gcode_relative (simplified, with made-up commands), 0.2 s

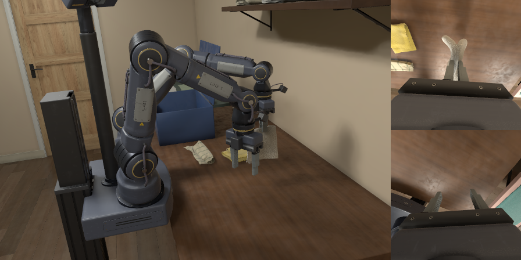R 392 -259 223, 0 1 -100, 49 -87 -1, 70. L 566 -5 246, 0 0 -100, -1 -100 0, 9. Base. Camera 52 -1200 711, 19 92 -33, 97 -23 -8

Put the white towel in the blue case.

T2 G91 G1 X-17.6 Y13.9 Z23.7 A0.0 B0.0 C0.0 S5.9
